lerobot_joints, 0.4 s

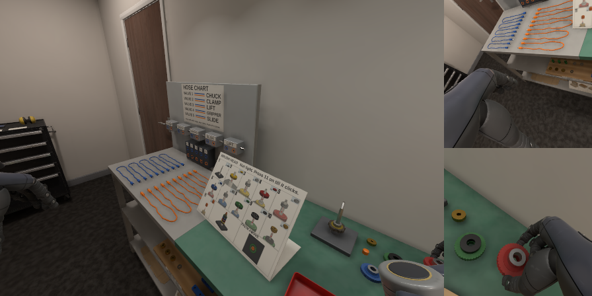R joints 42 73 65 49 -24 -81 -43, 443 -700 62, 16 21 -96, 79 -61 0, 34, tips 15 13 124, 15 78 125, 7 45 63, -10 43 56, -22 42 51. L joints 64 89 -32 100 76 -115 24, 428 340 332, 0 0 -100, -100 0 0, 96, tips 15 12 123, 21 -106 124, 4 -106 125, -13 -107 122, -28 -104 102. Torso joints 544. Base. Camera 126 -10 594, 93 -9 -37, -9 -100 0
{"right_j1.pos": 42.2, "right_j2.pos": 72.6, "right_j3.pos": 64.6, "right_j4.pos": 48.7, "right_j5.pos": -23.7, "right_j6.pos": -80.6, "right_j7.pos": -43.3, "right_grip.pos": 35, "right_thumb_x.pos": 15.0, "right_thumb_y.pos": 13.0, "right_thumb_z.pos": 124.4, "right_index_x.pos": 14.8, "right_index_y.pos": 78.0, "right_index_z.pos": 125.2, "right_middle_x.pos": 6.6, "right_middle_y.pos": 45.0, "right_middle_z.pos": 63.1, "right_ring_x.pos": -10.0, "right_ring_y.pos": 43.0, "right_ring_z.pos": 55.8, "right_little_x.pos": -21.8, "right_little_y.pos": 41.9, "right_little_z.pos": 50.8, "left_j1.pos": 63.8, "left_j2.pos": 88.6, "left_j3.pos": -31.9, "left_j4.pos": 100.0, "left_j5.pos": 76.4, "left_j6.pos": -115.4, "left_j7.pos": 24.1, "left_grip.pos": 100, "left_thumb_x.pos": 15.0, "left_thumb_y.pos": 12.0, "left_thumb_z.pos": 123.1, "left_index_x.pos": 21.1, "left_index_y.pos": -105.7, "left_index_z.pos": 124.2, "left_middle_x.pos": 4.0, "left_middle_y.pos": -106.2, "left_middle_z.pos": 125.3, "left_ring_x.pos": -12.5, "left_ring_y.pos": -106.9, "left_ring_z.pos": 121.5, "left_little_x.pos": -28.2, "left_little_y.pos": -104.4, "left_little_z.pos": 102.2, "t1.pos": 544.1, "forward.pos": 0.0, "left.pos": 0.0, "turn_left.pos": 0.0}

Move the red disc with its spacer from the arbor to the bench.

{"right_j1.pos": 44.0, "right_j2.pos": 68.7, "right_j3.pos": 65.4, "right_j4.pos": 45.1, "right_j5.pos": -21.1, "right_j6.pos": -75.4, "right_j7.pos": -45.7, "right_grip.pos": 20, "right_thumb_x.pos": 15.0, "right_thumb_y.pos": 25.0, "right_thumb_z.pos": 122.9, "right_index_x.pos": 16.3, "right_index_y.pos": 66.1, "right_index_z.pos": 123.7, "right_middle_x.pos": 6.7, "right_middle_y.pos": 45.1, "right_middle_z.pos": 63.1, "right_ring_x.pos": -10.1, "right_ring_y.pos": 43.3, "right_ring_z.pos": 55.6, "right_little_x.pos": -21.3, "right_little_y.pos": 41.4, "right_little_z.pos": 51.1, "left_j1.pos": 63.8, "left_j2.pos": 88.7, "left_j3.pos": -31.9, "left_j4.pos": 100.0, "left_j5.pos": 76.4, "left_j6.pos": -115.4, "left_j7.pos": 24.1, "left_grip.pos": 100, "left_thumb_x.pos": 15.0, "left_thumb_y.pos": 12.0, "left_thumb_z.pos": 123.1, "left_index_x.pos": 21.1, "left_index_y.pos": -105.7, "left_index_z.pos": 124.2, "left_middle_x.pos": 4.0, "left_middle_y.pos": -106.2, "left_middle_z.pos": 125.3, "left_ring_x.pos": -12.5, "left_ring_y.pos": -106.9, "left_ring_z.pos": 121.6, "left_little_x.pos": -28.2, "left_little_y.pos": -104.4, "left_little_z.pos": 102.2, "t1.pos": 544.2, "forward.pos": 0.0, "left.pos": 0.0, "turn_left.pos": 0.0}
